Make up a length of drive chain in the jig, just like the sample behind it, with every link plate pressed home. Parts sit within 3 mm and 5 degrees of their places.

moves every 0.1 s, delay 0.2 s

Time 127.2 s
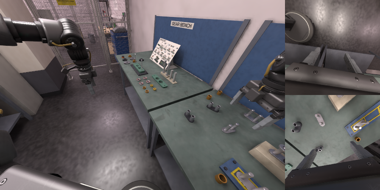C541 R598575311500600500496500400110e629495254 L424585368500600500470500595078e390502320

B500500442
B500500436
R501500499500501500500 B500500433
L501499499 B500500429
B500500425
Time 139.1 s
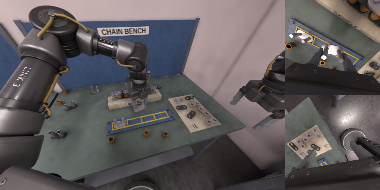C541 R598575311500600500496500400110e628495257 L500603349500600500590501545060e442510335

L546509498500511500500e546509495
L545509498500511499500e544509493
L539510499501510499500
L531513499501508500500
L521516500500505500500
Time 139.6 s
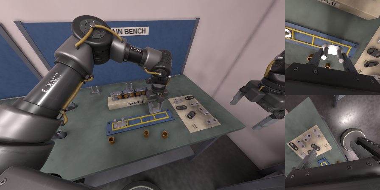C540 R598576311500600500496500400110e628495257 L521608348500600499596501528060e465515333

L513518501
L506515502
L502509502
L501504500
hold
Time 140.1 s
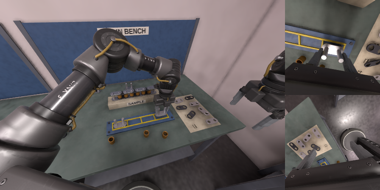C541 R598576311500600500496500400110e628495257 L527616349499600499597501524060e472522332

L500499499
hold
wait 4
L499498499
hold
hold
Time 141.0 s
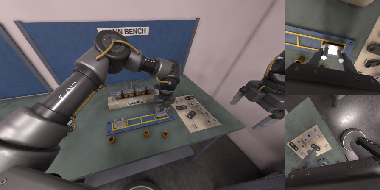C541 R598576311500600500496500400110e628495257 L527616349500600499597501524060e472522332

L500499500
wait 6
L500500500
L500501500
L500503500
L500504500
